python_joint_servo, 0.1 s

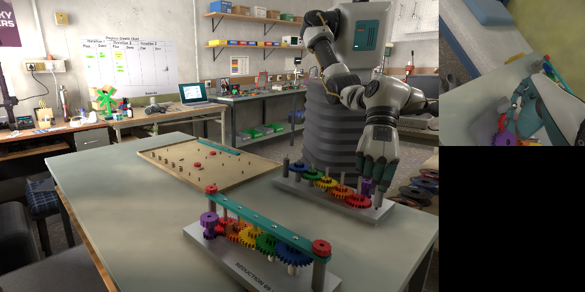R joints 41 -8 55 -27 -64 32, 656 -202 891, -1 -3 -100, 91 -41 0, 5, tips 17 32 107, 18 59 108, 6 45 63, -10 43 57, -22 42 51. Torso joints 405. Base. Camera 1187 -521 1160, -95 -5 -30, -4 100 -3
arm.servo_j([0.715, -0.140, 0.956, -0.464, -1.111, 0.565])
arm.gripper.move(0.005)
arm.move_thumb(0.017, 0.032, 0.107)
arm.move_index(0.018, 0.059, 0.108)
arm.move_middle(0.006, 0.045, 0.063)
arm.move_ring(-0.010, 0.043, 0.057)
arm.move_little(-0.022, 0.042, 0.051)
torso.move(0.405)
base.move(0.000, 0.000, 0.000)

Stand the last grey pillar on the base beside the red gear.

arm.servo_j([0.715, -0.139, 0.940, -0.466, -1.096, 0.573])
arm.gripper.move(0.001)
arm.move_thumb(0.017, 0.033, 0.106)
arm.move_index(0.019, 0.054, 0.106)
arm.move_ring(-0.010, 0.043, 0.056)
arm.move_little(-0.021, 0.042, 0.051)
